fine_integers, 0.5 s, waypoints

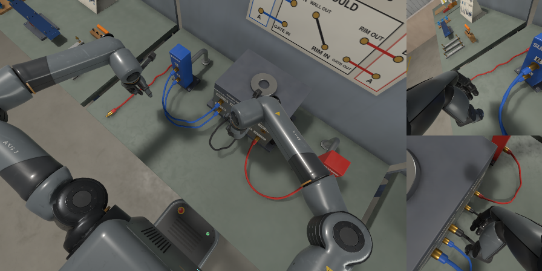R 564 127 159, 15 70 -70, -2 -70 -71, 33, tips 17 22 123, 26 71 124, 6 72 124, -13 40 66. L 447 459 184, 10 -31 -94, 1 -95 31, 31, tips 17 -23 124, 26 -70 125, 6 -71 125, -13 -41 67. Base. Camera 250 6 871, 27 21 -94, 62 -78 0
56382,12714,15895,-23455,973,-1740,3266,1688,2220,12318,2573,7101,12426,560,7171,12429,-1313,4039,6631,44717,45859,18430,28185,343,1423,3096,1714,-2294,12351,2563,-7012,12472,560,-7068,12483,-1312,-4054,6707,0,0,0

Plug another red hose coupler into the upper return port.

51234,4838,23122,-24135,383,-1547,3047,1687,2338,12348,2550,6992,12411,560,7078,12448,-1326,4064,6702,42176,49181,18150,28062,8538,2398,3090,1693,-2219,12357,2568,-7064,12467,560,-7057,12522,-1318,-4053,6716,3,0,-3
